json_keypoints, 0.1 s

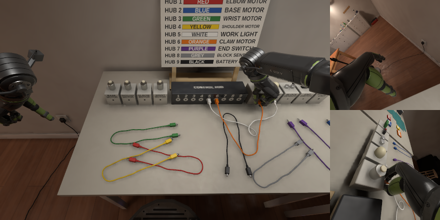R 540 -409 41, -7 0 -100, -24 -97 1, 4, tips 9 38 123, 24 57 126, 5 57 126, -10 42 56, -22 42 51. L 380 426 148, 3 0 -100, -1 -100 0, 96, tips 15 12 123, 23 -106 124, 6 -106 125, -10 -40 66, -21 -39 60. Base. Head 0 52. Camera 94 0 552, 62 0 -79, 0 -100 0
{"right": {"points": [548.7, -409.5, 160.4, 543.1, -397.5, 40.5, 537.3, -420.5, 40.8], "thumb": [9.2, 38.2, 122.9], "index": [24.3, 56.7, 125.9], "middle": [5.0, 57.2, 126.2], "ring": [-9.8, 42.5, 55.7], "little": [-22.1, 42.2, 50.7]}, "left": {"points": [376.3, 425.7, 268.2, 379.8, 367.6, 148.3, 381.0, 483.6, 148.3], "thumb": [15.1, 12.3, 123.0], "index": [23.3, -105.6, 124.3], "middle": [6.0, -106.1, 125.3], "ring": [-9.8, -39.8, 66.1], "little": [-21.5, -39.0, 59.9]}, "base": [0.0, 0.0, 0.000], "head": [0.000, 0.906]}

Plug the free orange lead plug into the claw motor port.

{"right": {"points": [555.1, -406.7, 162.9, 550.4, -396.2, 43.0, 545.7, -415.6, 43.2], "thumb": [18.3, 64.2, 111.3], "index": [20.5, 41.0, 119.8], "middle": [5.0, 42.3, 118.5], "ring": [-9.9, 41.9, 56.0], "little": [-21.8, 42.2, 50.6]}, "left": {"points": [377.4, 425.8, 267.8, 380.6, 367.7, 147.9, 381.8, 483.7, 147.8], "thumb": [15.0, 11.9, 123.1], "index": [23.1, -105.6, 124.3], "ring": [-9.8, -39.9, 65.9], "little": [-21.3, -39.0, 59.8]}, "base": [0.1, 0.0, 0.000]}
